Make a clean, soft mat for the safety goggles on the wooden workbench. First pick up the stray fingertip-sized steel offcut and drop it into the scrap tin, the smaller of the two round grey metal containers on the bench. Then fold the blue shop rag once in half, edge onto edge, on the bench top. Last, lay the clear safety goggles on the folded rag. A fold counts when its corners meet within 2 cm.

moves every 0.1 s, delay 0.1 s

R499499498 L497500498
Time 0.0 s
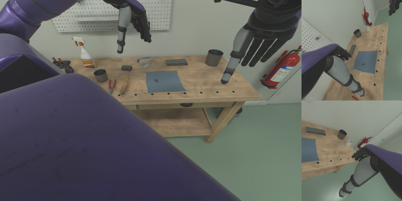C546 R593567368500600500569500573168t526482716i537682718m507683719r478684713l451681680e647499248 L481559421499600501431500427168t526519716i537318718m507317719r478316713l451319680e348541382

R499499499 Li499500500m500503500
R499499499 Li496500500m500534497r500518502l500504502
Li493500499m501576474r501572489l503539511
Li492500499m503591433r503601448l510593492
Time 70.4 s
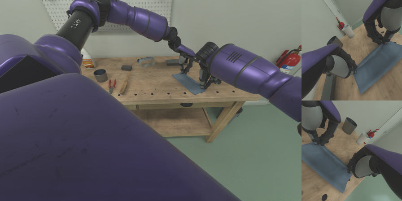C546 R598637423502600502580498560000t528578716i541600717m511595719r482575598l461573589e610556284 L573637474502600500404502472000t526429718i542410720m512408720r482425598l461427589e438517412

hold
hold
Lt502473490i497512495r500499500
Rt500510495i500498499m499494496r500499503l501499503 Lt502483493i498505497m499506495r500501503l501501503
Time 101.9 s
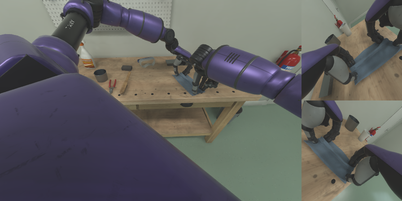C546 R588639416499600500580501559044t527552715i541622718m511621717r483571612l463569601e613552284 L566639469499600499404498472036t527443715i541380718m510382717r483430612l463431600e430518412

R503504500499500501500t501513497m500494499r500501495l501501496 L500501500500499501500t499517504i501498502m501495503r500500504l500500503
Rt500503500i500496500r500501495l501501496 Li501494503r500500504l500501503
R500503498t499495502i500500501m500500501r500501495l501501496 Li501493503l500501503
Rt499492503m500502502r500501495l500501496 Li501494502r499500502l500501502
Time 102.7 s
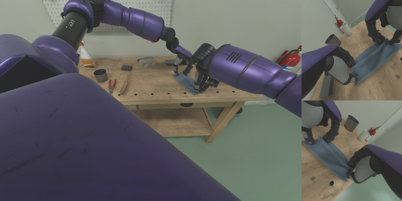C546 R590637416499600499580502559031t527558716i541616719m511615718r483572600l462572591e613553283 L566637469498600499404498471052t526456718i542377720m511379720r482430615l462432604e431518412

R504469499501498501500t500490501m500501500r500498516l502496514 L499467498i500503499m500501500
R518475501504495504500t500488501i500503500m500504500l502496513 L499467499
R534487504506492508500t500490501l501498509 L499470499
R546496506508490511500 L500474500i499501500
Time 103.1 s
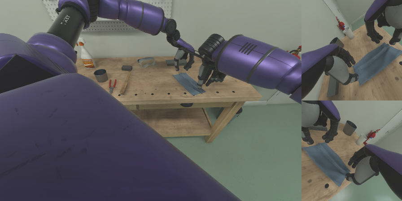C546 R595627418497600503577501563045t526547717i541618719m511618719r483570614l463568603e619548281 L566624469498600500404498471051t526456718i542379720m511380720r482430616l463432604e429513411

R548498506509489512500 L500478499
R547498505509490512500 L499486499
R546498506509490513500
R547501507509490513500
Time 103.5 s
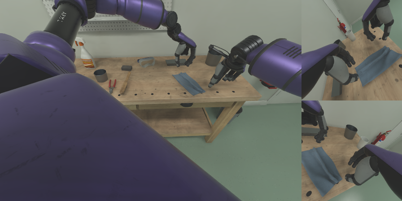C546 R614626421479597510565506576048t526545718i541619719m511620719r483570615l463568604e638552269 L566617469498600500404498471050t526456718i541380720m511380720r482430616l463432604e428509410

R549502507509491512500
R546500506509493512500 L498498499
R542498505509494511500
R534500504507496508500
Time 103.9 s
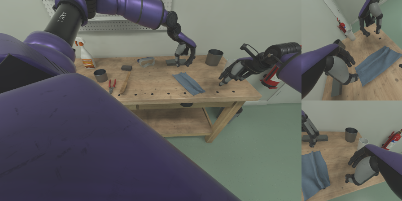C546 R632626425460591513550509586048t526545718i541619719m511620719r483570615l463568604e646561261 L566617469498600499404498471050t526456718i541380720m511380720r482430616l463432604e427509410

R523501503505498505500 L499500499
R510501501504501502500
R502499499
hold
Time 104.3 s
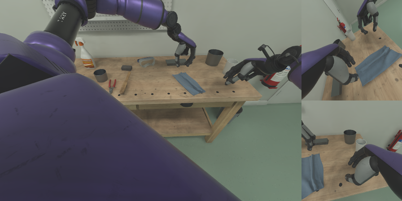C546 R640626426451586515544509589048t526545718i541619719m511620719r483570615l463568604e645565261 L566617469498600499404498471050t526456718i541380720m511380720r482430616l463432604e428509409

R499499498501501499500
hold
hold
hold
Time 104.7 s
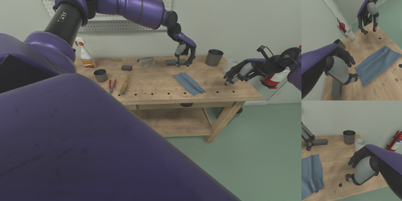C546 R640626427453586517545508589048t526545718i541619719m511620719r483570615l463568604e646565260 L566617469498600499404497471050t526456718i541380720m511380720r482430616l463432604e428509409

hold
hold
R499498498
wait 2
L493497502500496500500t500503500i500497500m500497500
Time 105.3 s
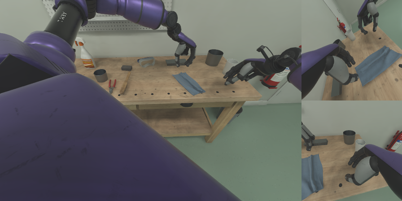C546 R640626427452586517545508589048t526545718i541619719m511620719r483570615l463568604e646565260 L566617469498600499404498471050t526456718i541380720m511380720r482430616l463432604e428509409

L486496506500492500500t500511500i500489500m500489500
L479494510500487500500t500517500i500483500m500484500
L474494513500484500500
L472494514501483500500e507483494
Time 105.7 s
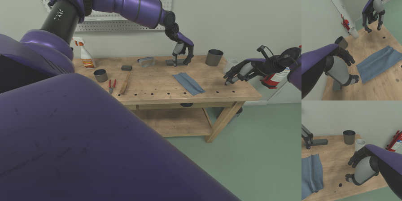C546 R640626427452586517545508589048t526545718i541619719m511620719r483570615l463568604e646565260 L561616472498600498408498460072t526467718i541369720m511369720r482430616l463432604e424505408

L472494514501483501500e512480493
L472493514500483502500e516481493
L472492515500483502500e519483494
L471494515501483503500e515492498
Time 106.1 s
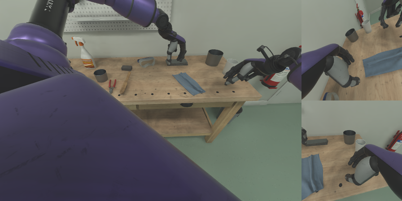C546 R640626427452586516545508589048t526545718i541619719m511620719r483570615l463568604e646565261 L550614479501600498422499437085t526474718i541362720m511363720r482430616l463432604e420494403

L472494514501483503500e508503503
L472494515501482503500e508507505
L472495515500483503500
L472495514500483503500e515501502
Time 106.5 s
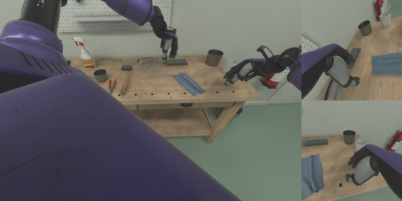C546 R640626427452586517545508589048t526545718i541619719m511620719r483570615l463568604e646565260 L538612486502600498442500418085t526474718i541362720m511363720r482430616l463432604e416490400

L471494514500483503500e512507505
L471495514500483502500e513507506
L471495515501483502500e518502505
L472496515501482502500e523499504
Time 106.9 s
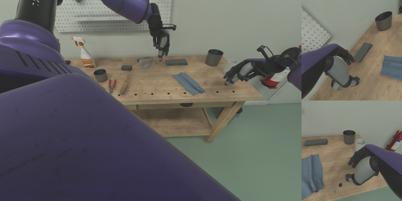C546 R640626427452586517545508589048t526545718i541619719m511620719r483570615l463568604e646565260 L526610492502600498466499406085t526474718i541362720m511363720r482430616l463432604e413489399

L472497514500482503500e525501505
L472499514500483503500e520511509
L472500515500483502500e518515511
L471502514500482502500e522512510
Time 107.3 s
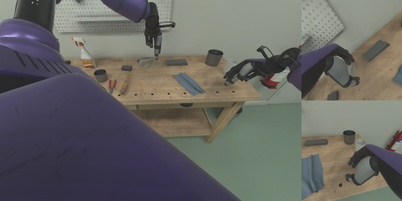C546 R640626427452586517545508589048t526545718i541619719m511620719r483570615l463568604e646565260 L514609499502600499493499400085t526474718i541362720m511363720r482430616l463432604e412488398

L472502514500483502500e527507509
L473502513500483502500
L474501513500484502500
L479501510500488502500
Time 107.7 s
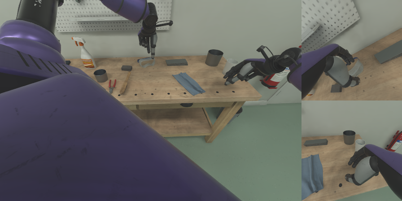C546 R640626427453586517545508589048t526545718i541619719m511620719r483570615l463568604e646565260 L503611506503600499520499402085t526474718i541362720m511363720r482430616l463432604e414490400

L486500506500492502500
L493499502
L497498500501499502500
hold
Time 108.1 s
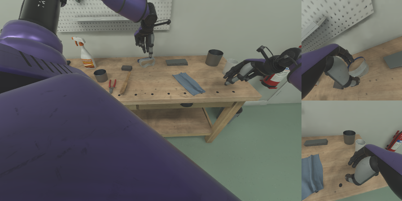C546 R640626427453586517545508589048t526545718i541619719m511620719r483570615l463568604e646565260 L497611509502600499533498406085t526474718i541362720m511363720r482430616l463432604e416490400

hold
hold
hold
L499499498
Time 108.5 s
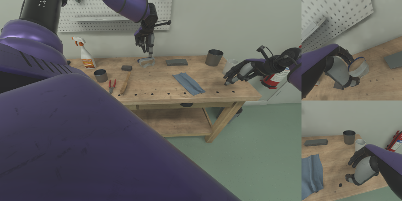C546 R640626427452586517545508589048t526545718i541619719m511620719r483570615l463568604e646565260 L496611510501600499533499406085t526474718i541362720m511363720r482430616l463432604e417490400

hold
L499499499
hold
hold
L498509499500501500500
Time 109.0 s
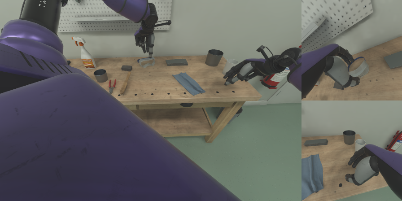C546 R640626427452586517545508589048t526545718i541619719m511620719r483570615l463568604e646565260 L497612509501600499533499406085t526474718i541362720m511363720r482430616l463432604e417490400

L498518499
L497525499500501500500
L498524499
L499521499
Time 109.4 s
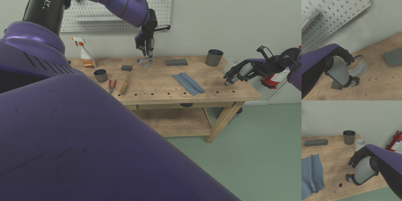C546 R640626427453586517546508589048t526545718i541619719m511620719r483570615l463568604e646565260 L496620509500600499531499405085t526474718i541362720m511363720r482430616l463432604e418493402

L499519498
L498518498
R499498498 L498516499
L498508499
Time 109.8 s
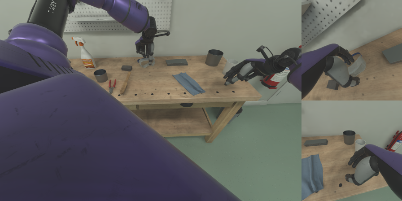C546 R640626427453586517546508589048t526545718i541619719m511620719r483570615l463568604e646565260 L496629509500600499532499405085t526474718i541362720m511363720r482430616l463432604e420496404

L499500499
hold
hold
Lt500493500i500504500m500505500
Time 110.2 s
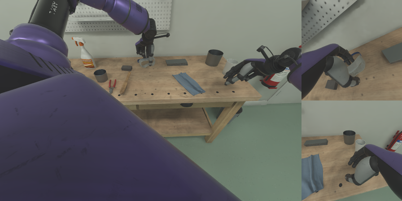C546 R640626427452586517545508589048t526545718i541619719m511620719r483570615l463568604e646565260 L497630510501600499531499405085t526474718i541362720m511363720r482430616l463432604e420497404

Li500505500m500506500
Lt500494500i500505500m500506500
Lt500496500i500505500m500506500
Lt500496500i500506500m500506500
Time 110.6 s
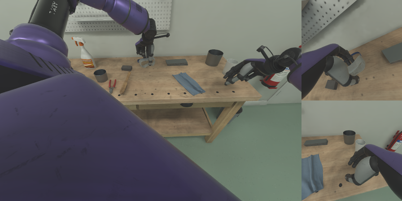C546 R640626427452586517545508589048t526545718i541619719m511620719r483570615l463568604e646565260 L496630510501600499531499405072t527467718i541368720m511370720r482430616l463432604e420497404

Lt500496500i500506500m500506500
Lt500496500i500506500m500506500
Lt499496500i500506500m500506500
Lt499496500i500506500m500506500
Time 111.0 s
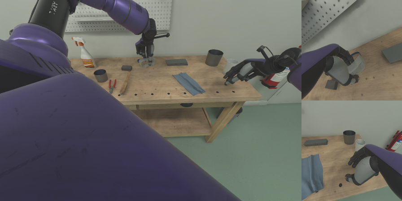C546 R640626427452586517545508589048t526545718i541619719m511620719r483570615l463568604e646565260 L496630510501600499531499405059t527462718i541376720m511378720r482430616l463432604e420497404

Lt500495500i500506500m500506500
Lt500495500i500506500m500506500
Lt500495500i500506500m500506500
Lt500495500i500506500m500506500
